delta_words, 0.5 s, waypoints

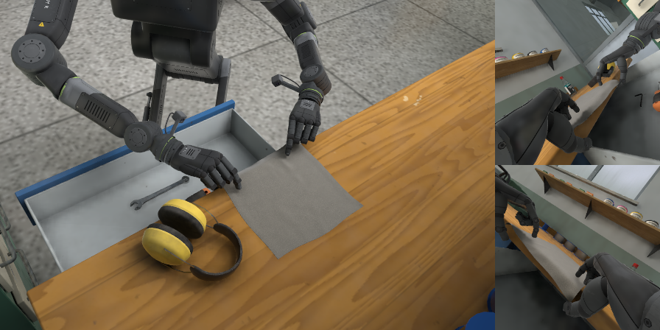R 22 754 575, 62 73 -29, 67 -68 -31, 37, tips 15 7 124, 15 75 125, 6 44 74, -10 40 66, -22 39 60. L 172 750 697, -20 72 -66, 21 69 69, 39, tips 15 -5 124, 15 -74 125, 6 -43 74, -10 -40 66, -22 -39 60. Camera 904, 7 76 65, 100 -9 0

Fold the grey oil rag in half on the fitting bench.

R left 6 up 9 away 4 tipaway 0 close 4t500500500i500489500m500500499r500499500l500501500 L right 2 up 7 away 7 tipaway 0 close 3t500500500i500508500r500500501l500500500
